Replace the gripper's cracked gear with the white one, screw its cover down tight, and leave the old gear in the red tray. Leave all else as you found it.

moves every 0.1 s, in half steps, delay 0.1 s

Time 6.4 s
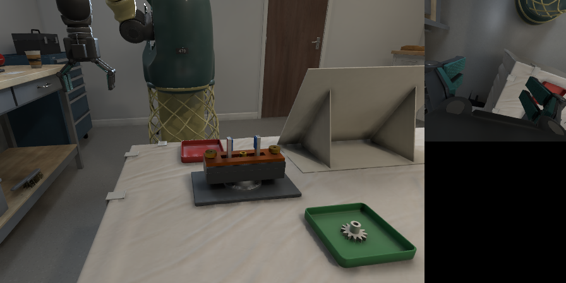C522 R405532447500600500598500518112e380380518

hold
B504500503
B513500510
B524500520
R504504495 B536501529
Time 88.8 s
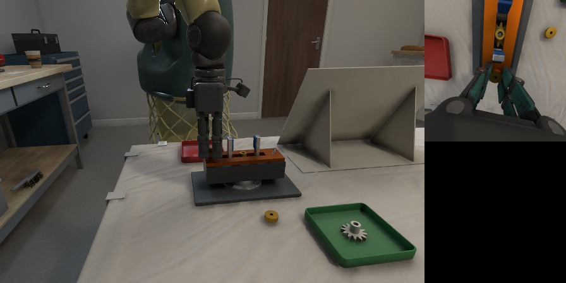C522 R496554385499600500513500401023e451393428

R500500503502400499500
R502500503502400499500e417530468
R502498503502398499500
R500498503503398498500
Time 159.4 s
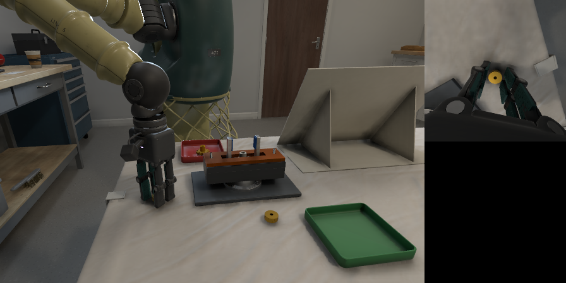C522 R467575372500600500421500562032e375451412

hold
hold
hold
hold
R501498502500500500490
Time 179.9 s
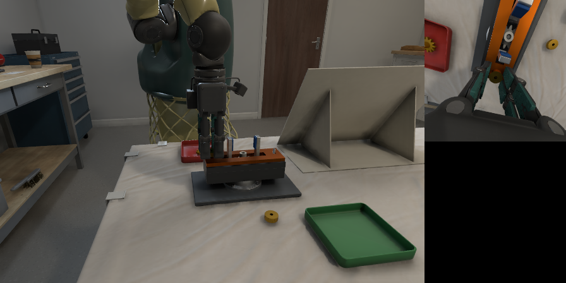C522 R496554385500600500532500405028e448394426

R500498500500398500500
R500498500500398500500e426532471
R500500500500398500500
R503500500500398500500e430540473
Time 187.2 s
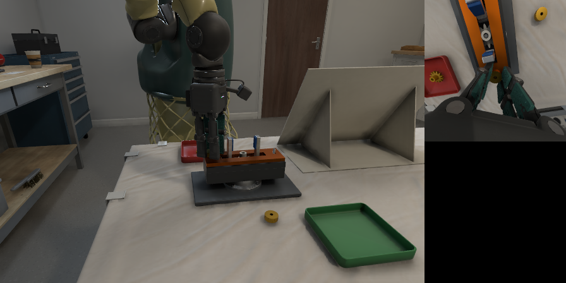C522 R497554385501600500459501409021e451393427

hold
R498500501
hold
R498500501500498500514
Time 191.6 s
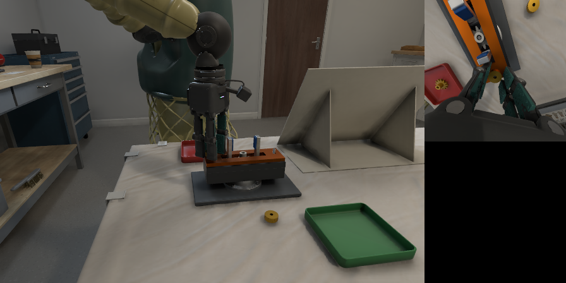C522 R496554385500600500456500410028e391442406

hold
hold
hold
R501500502500500500485
hold
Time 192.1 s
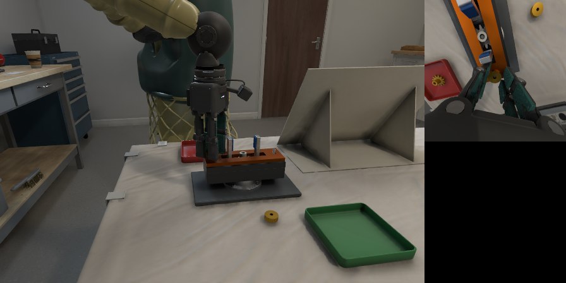C522 R497554384500600500457500410027e391442406

hold
hold
R500500500500506500500
R500500500500524500500
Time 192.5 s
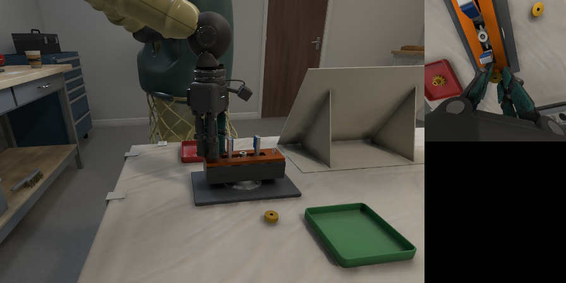C522 R497554385500600500457500410021e391442406

R498500501500546500500
R498500501500572500500e504492502
R498500501500590500500
R498500501500598500500e508488501
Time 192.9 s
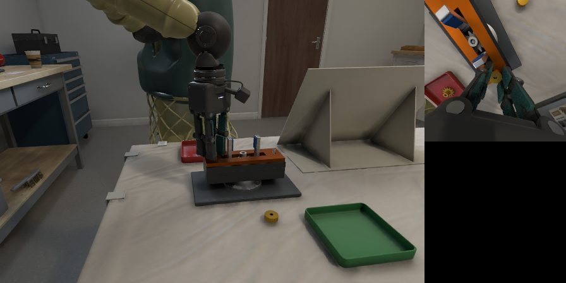C522 R497554385500600500423500436021e392440407

R498500501501600502500
R498500501501600502500e508488501
R498500501500600500500
R498500501498600501500e510482503
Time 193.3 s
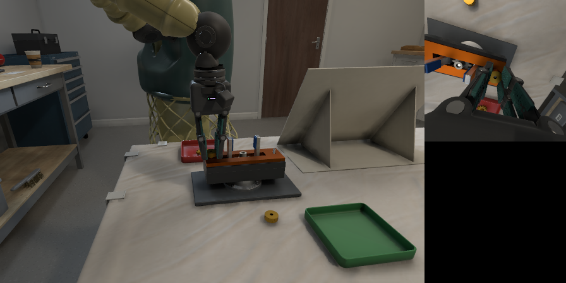C522 R497554385500600500400500498021e394438407

R498500501501600502500
R498500501501600502500e514480502
R498500501501600502500
R498500501501600502500e515478504
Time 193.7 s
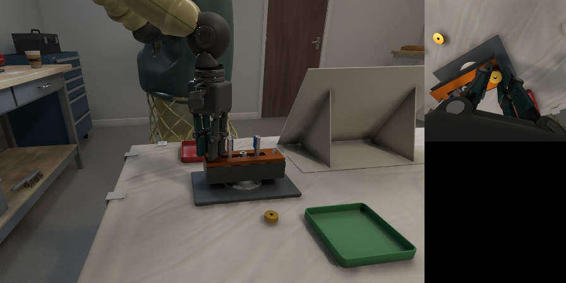C522 R496554385501600500426501567021e396434408

R498500501501600502500
R498500501501600502500e518476505
R498500501501600502500
R498500501501598502500e522476504
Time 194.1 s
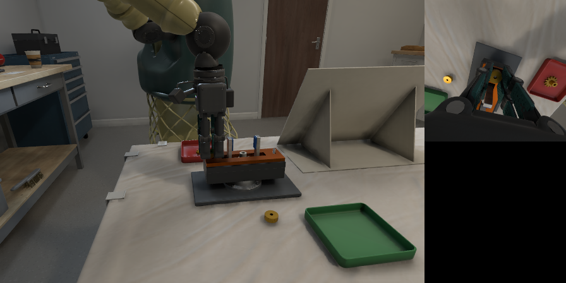C522 R496554385501600500494500600021e399429409

R500500500501598502500
R500500500501600502500e526472506
R500500500501600502500
R500500500501600502500e530470508
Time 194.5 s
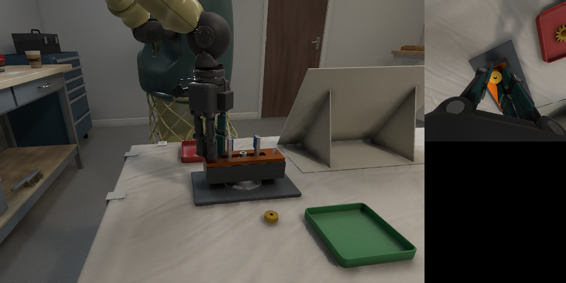C522 R496554385501600500571500570021e406421411

R500500500501600502500
R500500500500598500500e535466512
R500500500500598500500
R498500501500600500500e545462515
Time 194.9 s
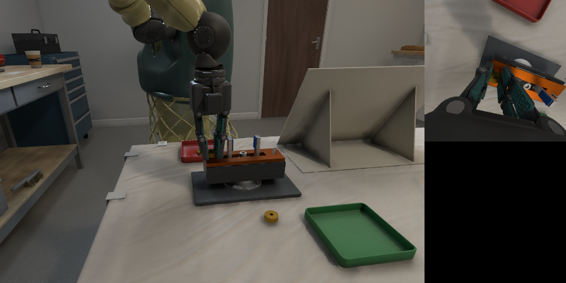C522 R497554385501600500600499502021e414414413

R498500501501594502500e544464513
R498500501501576502500e538472512
R498500501500554503500
R498500501500528503500
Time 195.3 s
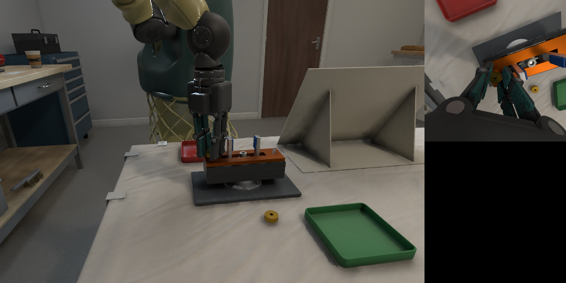C522 R497554385501600500581500442021e422407416

hold
hold
R498500501500512500500e503498500
R500498500500526500500
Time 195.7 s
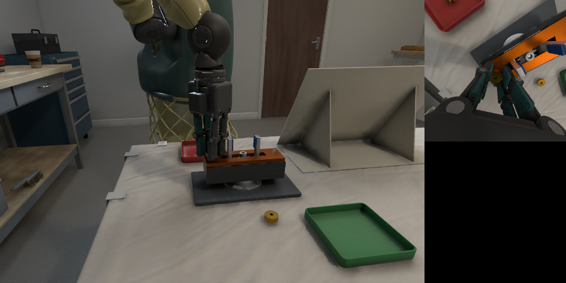C522 R497554385500600500576500435021e423406417

R500498500500542500500
R500500500500554500500e532480511
R500500500501558502500
R500500500501560502500e542478515
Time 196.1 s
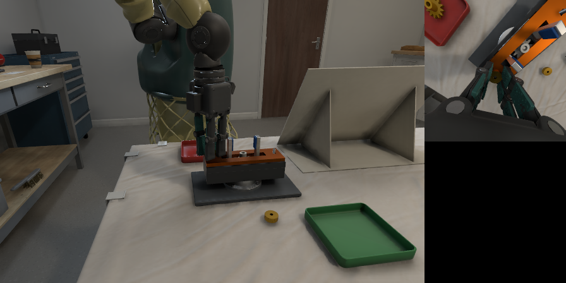C522 R497554385501600500548500412021e430402419

R498500501500560503500e543478516
R498500501500560503500
R500500503501560502500e562474522
R500500503501558502500e588466531
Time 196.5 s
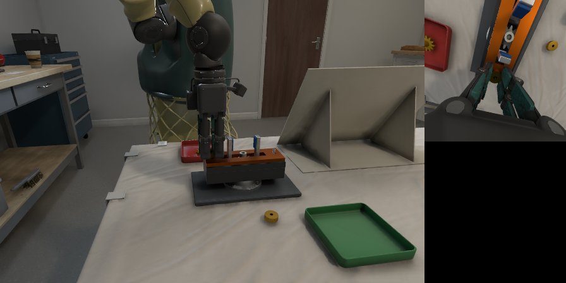C522 R497554385501600500504500400021e440397423

R500500503500560503500e602466538
R500500503500558503500e602474541
R500500503500546503500e586484535
R500500503500534503500e564490526
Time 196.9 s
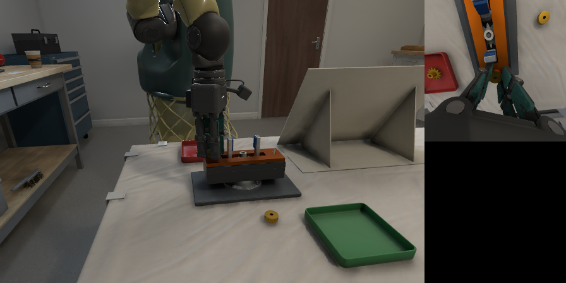C522 R497554385501600500461501408021e459392431

R498500501500518503500
hold
R498500501500500500500
R501500502500500500490
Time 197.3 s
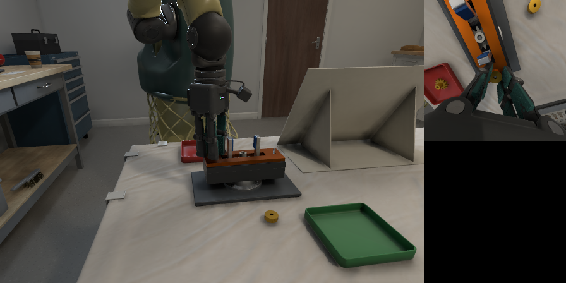C522 R497554385500600500450500413021e463391432

R501500502500500500514
R501500502500500500507
hold
hold
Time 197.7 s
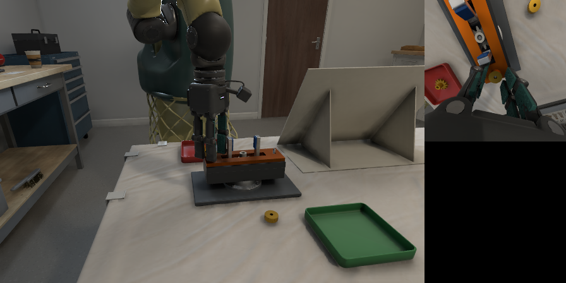C522 R497554385500600500450500413033e463391432

R500500500500496500500
R500500500500478500500e507500503
R500498500500454500500
R500498500500428500500
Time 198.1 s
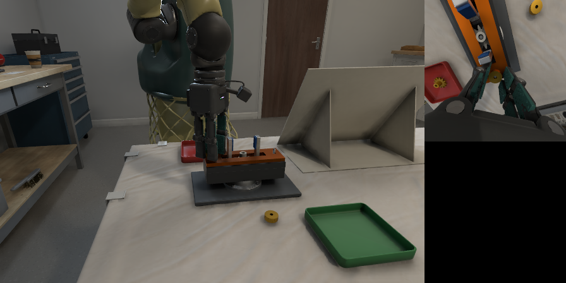C522 R496554385500600500461500408028e463391432

R498500501500406500500
R498502501500398500500e437514473
R503500500500398500500
R500498500500398500500e429522472
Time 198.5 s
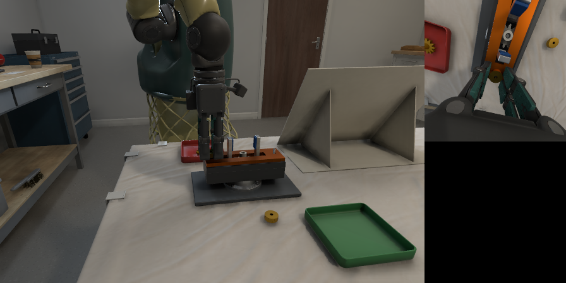C522 R496554385500600500531500405028e450394427

R500498500500398500500
R500500500500398500500e426530471
R500500500500398500500
R500500500500398500500e427538473
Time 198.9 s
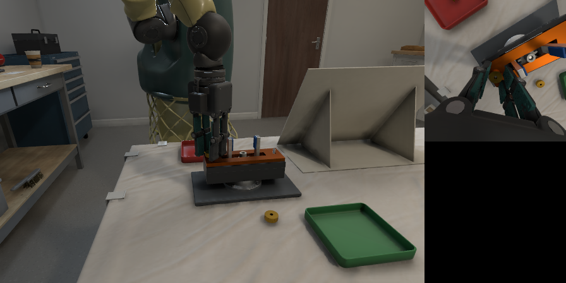C522 R496554385500600500589500455028e434400420

R501500502500396500500
R501500502500396500500e435542477
R500500500500398500500
R500500500500398500500e443542481
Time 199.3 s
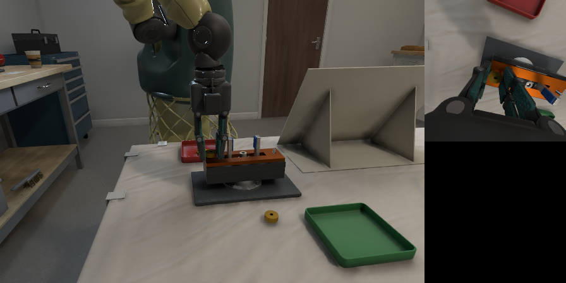C522 R496554385500600500595500532028e420409415

R501500502500398500500
R501500502500398500500e455540485
R501498502500398500500
R500500500500398500500e462538488
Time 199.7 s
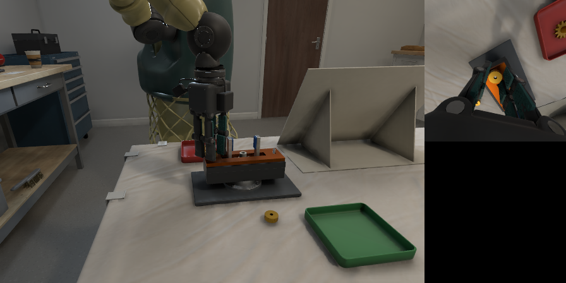C522 R496554385500600500544500590028e410418412

R500500500500396500500
R500502500500396500500e469534490
R501500502500396500500
R501498502500398500500e475530493
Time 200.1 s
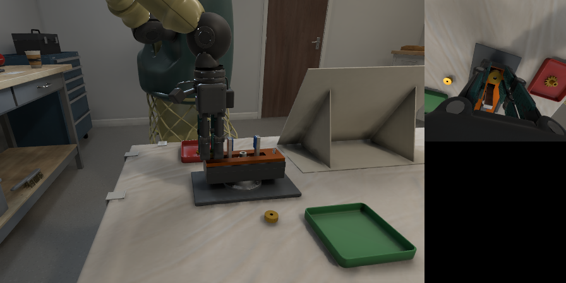C522 R496554385500600500476500597028e404424410

R501498502500398500500
R500500500500396500500e478528493
R501500502500396500500
R501500502500398500500e482524495
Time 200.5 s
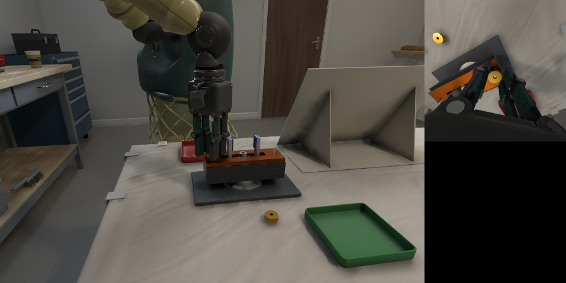C522 R496554385500600500414500551028e399430409

R503498500500398500500
R500500500500396500500e485522496
R500500500500396500500
R500500500500398500500e486522498
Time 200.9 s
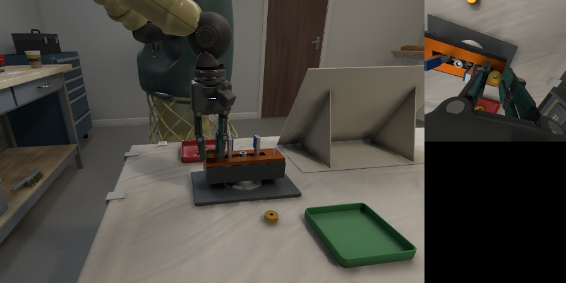C522 R497554385500600500403500474028e396435408

R501500502500402500500e479534495
R500500503500418500500e478532496
R498498501500442500500
R500500500500470500500
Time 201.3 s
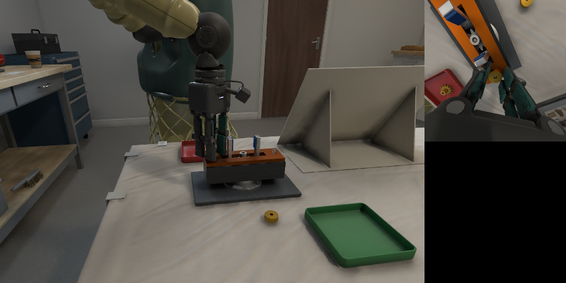C522 R496554385500600500444500417028e392440407

R503500500500490500500
hold
hold
R500498500500500500485
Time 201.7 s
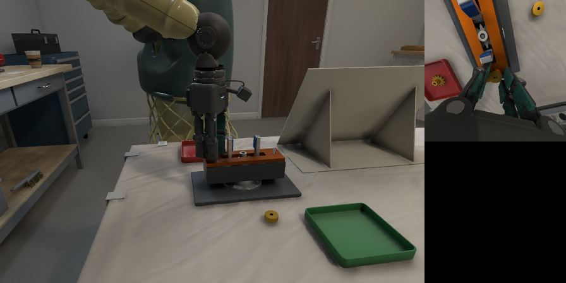C522 R496554385500600500457500410028e392441407

hold
hold
hold
R500500500500502500500
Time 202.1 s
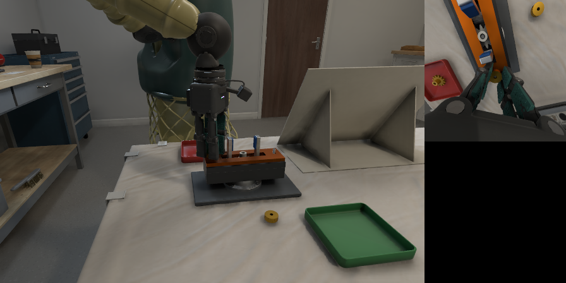C522 R497554385500600500456500410021e392441407

R500500500500516500500
R500500500500536500500
R500500500500556500500e503496500
R500500500500572500500
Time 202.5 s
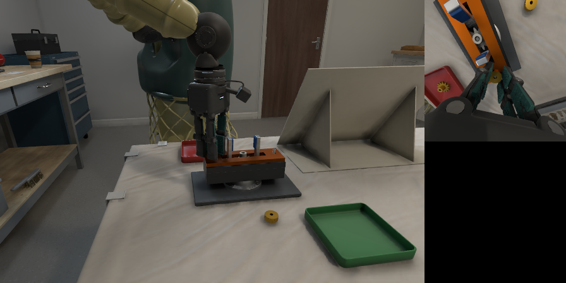C522 R497554385500600500441500420021e393440407

R500500500500580500500e506490501
R500500500501580502500
R500500500501580502500e508488501
R500500500498582501500
